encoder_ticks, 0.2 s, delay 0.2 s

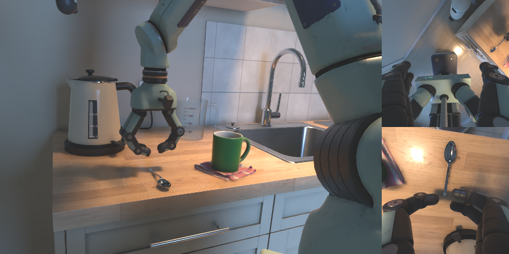R joints -18 20 -48 108 -19 57 -89, 489 -459 54, 0 0 -100, 67 75 0, 23, tips 0 -25 159, 15 21 160, -15 21 160. L joints -47 25 -1 73 -53 118 96, 448 -42 356, 0 0 -100, 0 -100 0, 152, tips 0 92 177, 15 -91 178, -15 -91 178. Torso joints 485. Camera 160 179 290, 33 -92 -23, -93 -35 6
1848,2281,1500,3272,1831,2698,1039,23,0,-25,159,15,21,160,-15,21,160,1512,2334,2033,2883,1443,3392,3143,152,0,92,177,15,-91,178,-15,-91,178,485

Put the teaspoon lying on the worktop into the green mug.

1870,2307,1510,3295,1870,2642,1073,21,0,-23,158,15,20,160,-15,21,160,1512,2333,2033,2884,1443,3392,3144,152,0,92,177,15,-91,178,-15,-91,178,485
